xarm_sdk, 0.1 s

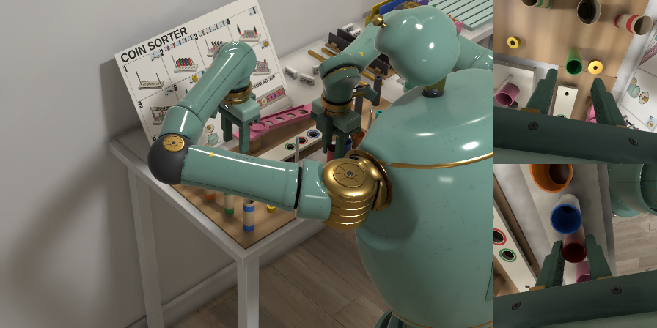R 371 5 72, 0 0 -100, -100 0 0, 27. L 490 189 124, 0 0 -100, 100 0 0, 44. Base. Camera -605 1068 1241, 59 -49 -64, -64 -77 0
right.set_servo_cartesian([371.4, 4.9, 71.9, 179.9, 0.1, -90.0])
right.set_gripper_position(208)
left.set_servo_cartesian([489.8, 189.4, 124.3, -180.0, 0.1, 90.0])
left.set_gripper_position(342)
base.move(0.0, 0.0, 0.0)

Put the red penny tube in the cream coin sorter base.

right.set_servo_cartesian([371.2, 4.3, 71.4, 179.9, 0.1, -90.0])
right.set_gripper_position(308)
left.set_servo_cartesian([489.9, 189.3, 124.2, -180.0, 0.1, 90.0])
base.move(0.0, 0.1, 0.0)
